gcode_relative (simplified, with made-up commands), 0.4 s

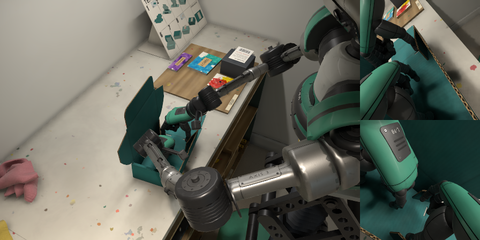R 447 -80 46, 0 -2 -100, 100 2 0, 47, tips 15 5 124, 15 89 126, 6 44 74, -10 40 66, -22 39 59. L 453 11 16, 2 0 -100, 8 100 0, 44, tips 14 -7 123, 15 -88 124, 6 -43 74, -10 -40 66, -21 -39 60. Base. Camera 230 690 906, 18 -69 -70, -96 -28 2

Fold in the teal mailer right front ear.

T1 G91 G1 X3.0 Y-2.4 Z1.2 A0.0 B0.0 C0.0 S74.9
T1 M100 (thumb) 0.9 -19.4 -2.7
T1 M100 (index) 0.2 20.5 -3.8
T2 G91 G1 X0.0 Y0.0 Z0.0 A0.0 B0.0 C0.0 S28.8
